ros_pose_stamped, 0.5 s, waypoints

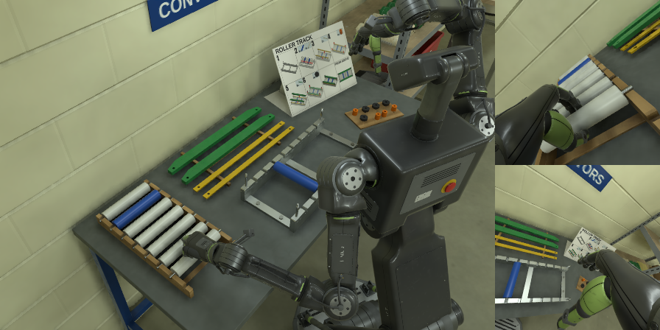R 295 -10 522, 0 0 -100, 100 0 0, 96, tips 15 -12 123, 21 106 124, 4 106 125, -13 107 122, -28 104 102. L 222 566 41, 32 15 -93, -84 -40 -36, 32, tips 15 -23 124, 23 -70 125, 6 -70 125, -10 -40 60, -21 -40 54. Base. Camera -532 752 1156, 65 -31 -70, -43 -90 0
right_pose: {position: {x: 0.2947, y: -0.0103, z: 0.5218}, orientation: {x: -0.707, y: -0.707, z: 0.000, w: 0.000}}
right_gripper: {position: 0.0960}
right_thumb: {thumb_x: 0.0149, thumb_y: -0.0119, thumb_z: 0.1231}
right_index: {index_x: 0.0211, index_y: 0.1056, index_z: 0.1242}
right_middle: {middle_x: 0.0039, middle_y: 0.1062, middle_z: 0.1253}
right_ring: {ring_x: -0.0126, ring_y: 0.1067, ring_z: 0.1216}
right_little: {little_x: -0.0282, little_y: 0.1043, little_z: 0.1022}
left_pose: {position: {x: 0.2224, y: 0.5664, z: 0.0409}, orientation: {x: -0.831, y: 0.525, z: -0.099, w: 0.153}}
left_gripper: {position: 0.0321}
left_thumb: {thumb_x: 0.0151, thumb_y: -0.0227, thumb_z: 0.1239}
left_index: {index_x: 0.0235, index_y: -0.0697, index_z: 0.1252}
left_middle: {middle_x: 0.0058, middle_y: -0.0700, middle_z: 0.1247}
left_ring: {ring_x: -0.0100, ring_y: -0.0401, ring_z: 0.0598}
left_little: {little_x: -0.0213, little_y: -0.0400, little_z: 0.0543}
base: {forward: 0.0000, left: 0.0000, turn_left: 0.000}

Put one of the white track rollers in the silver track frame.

right_pose: {position: {x: 0.2944, y: -0.0106, z: 0.5219}, orientation: {x: -0.708, y: -0.707, z: 0.000, w: 0.001}}
left_pose: {position: {x: 0.2276, y: 0.5463, z: 0.1478}, orientation: {x: -0.824, y: 0.536, z: -0.100, w: 0.152}}
left_gripper: {position: 0.0175}
left_thumb: {thumb_x: 0.0172, thumb_y: -0.0426, thumb_z: 0.1189}
left_index: {index_x: 0.0225, index_y: -0.0600, index_z: 0.1231}
left_middle: {middle_x: 0.0055, middle_y: -0.0613, middle_z: 0.1219}
left_ring: {ring_x: -0.0100, ring_y: -0.0412, ring_z: 0.0577}
left_little: {little_x: -0.0214, little_y: -0.0410, little_z: 0.0518}
base: {forward: 0.0000, left: -0.0001, turn_left: 0.000}
